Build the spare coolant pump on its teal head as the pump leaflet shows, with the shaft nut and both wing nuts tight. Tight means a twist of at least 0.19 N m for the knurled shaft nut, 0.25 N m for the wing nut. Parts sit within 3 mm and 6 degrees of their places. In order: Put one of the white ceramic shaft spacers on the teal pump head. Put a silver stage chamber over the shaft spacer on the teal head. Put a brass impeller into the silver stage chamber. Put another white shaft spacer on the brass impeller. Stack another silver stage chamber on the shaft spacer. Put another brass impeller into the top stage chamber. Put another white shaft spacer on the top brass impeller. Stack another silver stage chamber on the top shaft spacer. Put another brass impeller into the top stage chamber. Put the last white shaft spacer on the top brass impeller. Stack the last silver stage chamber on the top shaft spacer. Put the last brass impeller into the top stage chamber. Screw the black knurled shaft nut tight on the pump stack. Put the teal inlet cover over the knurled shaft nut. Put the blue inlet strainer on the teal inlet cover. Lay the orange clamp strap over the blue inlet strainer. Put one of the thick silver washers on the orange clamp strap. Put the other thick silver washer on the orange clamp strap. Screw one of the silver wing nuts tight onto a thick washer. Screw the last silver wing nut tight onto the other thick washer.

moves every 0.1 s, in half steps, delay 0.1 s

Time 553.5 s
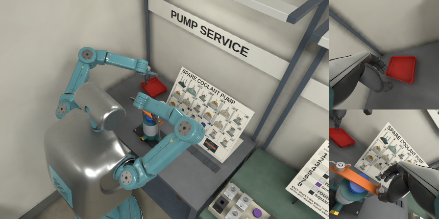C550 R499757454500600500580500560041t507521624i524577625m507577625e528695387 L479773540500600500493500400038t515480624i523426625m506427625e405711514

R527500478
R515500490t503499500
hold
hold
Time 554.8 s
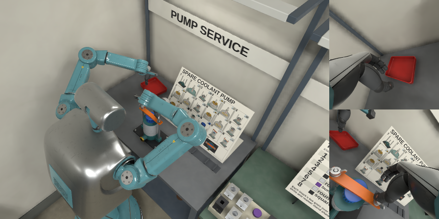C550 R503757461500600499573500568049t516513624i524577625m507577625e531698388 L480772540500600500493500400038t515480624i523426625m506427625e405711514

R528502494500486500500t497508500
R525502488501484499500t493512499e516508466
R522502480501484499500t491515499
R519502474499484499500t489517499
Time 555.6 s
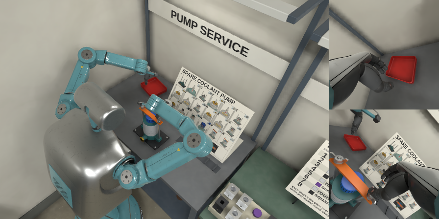C550 R506757457499600501557500582043t536518623i524577625m507577625e537702377 L479773541500600500493500400038t515480624i523426625m506427625e405711515

R531502516t468507499
R523502531t465510499
R506502534t465514498
R495502528t468521497
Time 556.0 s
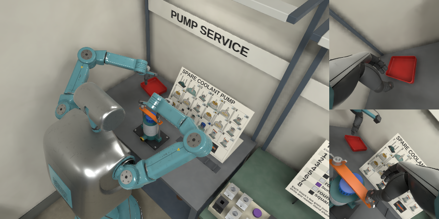C550 R506757460499600500557501582054t533508624i524577625m507577625e537703380 L479772540500600500493500400038t515480624i523426625m506427625e405711514

R499502518t472526495
R509502508t476529494
Rt480532493
Rt481534492
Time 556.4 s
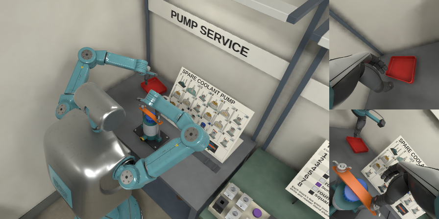C550 R503757464499600499557501582058t516504625i524577625m507577625e535702385 L479772540500600500493500400038t515480624i523426625m506427625e405711514

Rt483536492
Rt484537491
Rt485538490
Rt486539490
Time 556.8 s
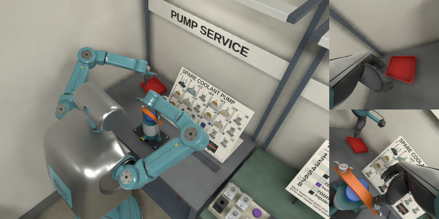C550 R502757464498600499557501582055t514506624i524577625m507577625e534702385 L479772540500600500493500400038t515480624i523426625m506427625e405711514

Rt488538490
Rt489538490
R526496505t489538489
R526480505t490539489
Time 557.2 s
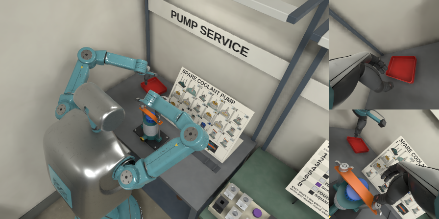C550 R502757463499600499557501582050t514511624i524577625m507577625e534702385 L479772540500600500493500400038t515480624i523426625m506427625e405711514

R521470498
R509484476
R481504448t504490504e504490467
R466498440t510473509e498482465
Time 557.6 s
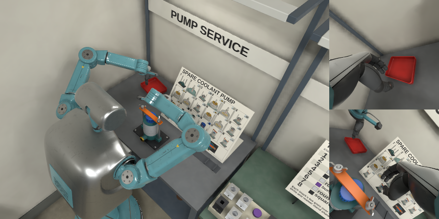C550 R505754462500600500557500582015t504547615i524577625m507577625e535701382 L480773541500600500493500400038t515480624i523426625m506427625e405711515

R471488447500510500500t510473508
R485492469499546501500t506484503
R496498490499582501500
R497500503499598499500e429452571
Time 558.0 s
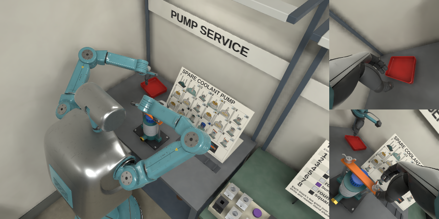C550 R499753451499600500567500574042t514520624i524577625m507577625e532696379 L480772540500600500493500400038t515480624i523426625m506427625e405711514

R497500503499600499500
R500500500499600499500
R501506501499586499500t500499500
R500526500499550499500e471500539
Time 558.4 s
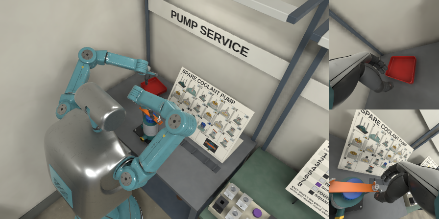C550 R499753451499600500599501512044t515518624i524577625m507577625e518688393 L480772540500600500493500400038t515480624i523426625m506427625e405711515

R500538500
R500526500
hold
R500500500
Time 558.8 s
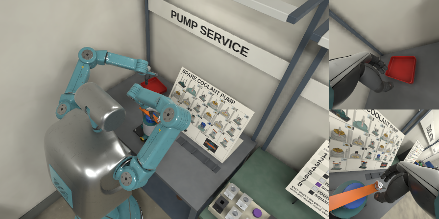C550 R499758451500600499599500489045t515517624i524577625m507577625e515689399 L480773540500600500493500400038t515480624i523426625m506427625e405711514

hold
Rt500501500m500499500
Rt500505500i500496500m500495500
hold
Ri500496500m500495500
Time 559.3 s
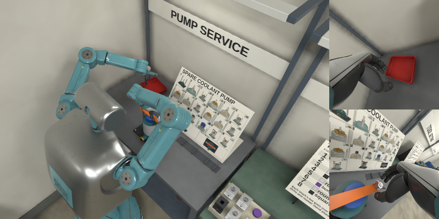C550 R499758451500600499599500490040t515519624i524575625m507574625e515689399 L480773540500600500493500400038t515480624i523426625m506427625e405711514

Rt500503500i500496500m500495500
Rt500503500i500496500m500495500
Rt500503500i500496500m500495500
Rt500503500i500496500m500495500
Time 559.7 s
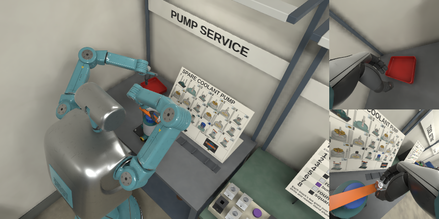C550 R499758451500600499599500490031t515523624i524570625m507568625e515689399 L480773540500600500493500400038t515480624i523426625m506427625e405711514

Rt500503500i500496500m500495500
Rt500504500i500496500m500495500
Rt500504500i500496500m500495500
Rt500504500i500496500m500495500
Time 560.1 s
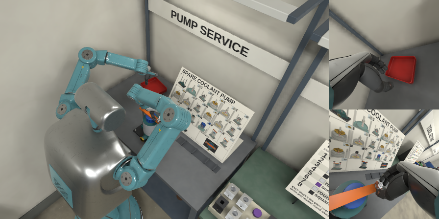C550 R499758451500600499599500490021t515527624i524565625m507561625e515689399 L480773540500600500493500400038t515480624i523426625m506427625e405711514

Rt500504500i500496500m500495500
Rt500504500i500496500m500495500
Rt500504500i500496500m500495500
Rt500504500i500501500m500494499
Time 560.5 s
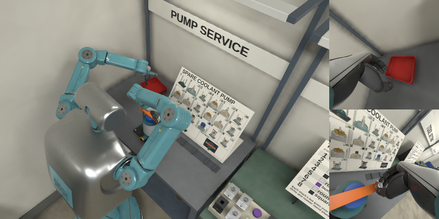C550 R499758451500600499599500490012t515531624i524561625m507556626e515689399 L480773540500600500493500400038t515480624i523426625m506427625e405711514

Rt500507498i499497499m499496498
Rt502520493i498490496m499490494
Rt504531486i497484494m498485491
Rt505531485i498484493m499484490
Ri498483493m500483490
